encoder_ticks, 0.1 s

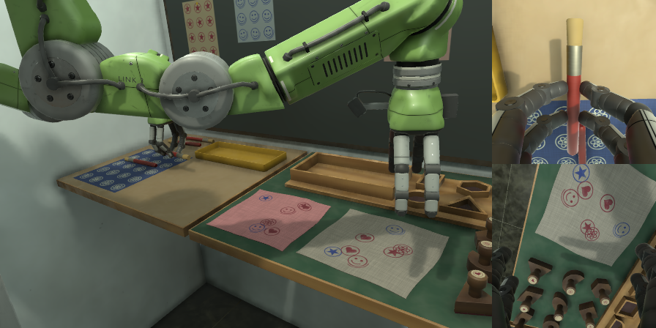R joints 70 0 67 45 123 144 49, 240 -639 147, 0 0 -100, 100 6 0, 126, tips 18 -74 147, 18 74 147, -18 74 147, -18 -74 147. L joints -21 30 16 56 135 128 134, 582 6 63, 0 0 -100, -93 37 0, 10, tips 19 12 147, 18 -14 147, -18 -13 146, -18 13 146. Torso joints 717. Base. Camera -317 -600 398, 87 35 -35, 34 -94 -10
2848,2048,2810,2554,3446,3691,2607,126,18,-74,147,18,74,147,-18,74,147,-18,-74,147,1813,2388,2229,2689,3581,3503,3568,10,19,12,147,18,-14,147,-18,-13,146,-18,13,146,717,0,0,2048

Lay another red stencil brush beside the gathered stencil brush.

2848,2048,2809,2554,3446,3690,2607,126,18,-74,147,18,74,147,-18,74,147,-18,-74,147,1876,2417,2215,2661,3595,3479,3530,0,19,1,142,18,3,140,-18,2,139,-18,-2,139,717,0,0,2048
